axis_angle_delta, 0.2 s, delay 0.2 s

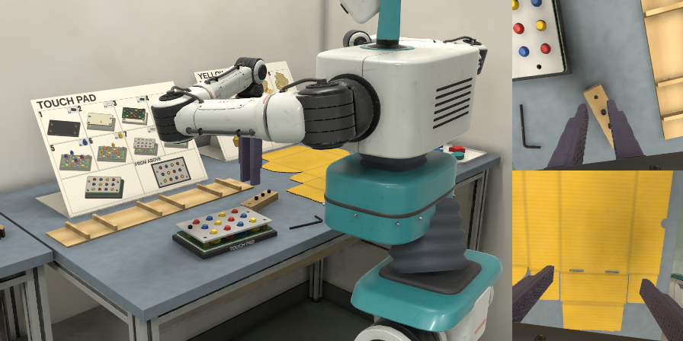R 331 -347 949, 0 0 -100, -97 23 0, 126. L 417 -14 903, 0 1 -100, 98 -21 0, 28. Base. Camera -446 1027 1354, 60 -74 -30, -78 -63 0

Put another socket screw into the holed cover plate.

right position: 0.0 0.0 0.0
left position: 0.3 -2.4 -1.8; rotation: -0.35 -0.28 -0.89 1.1; gripper: 3.1
base: 0.0 0.0 0.0
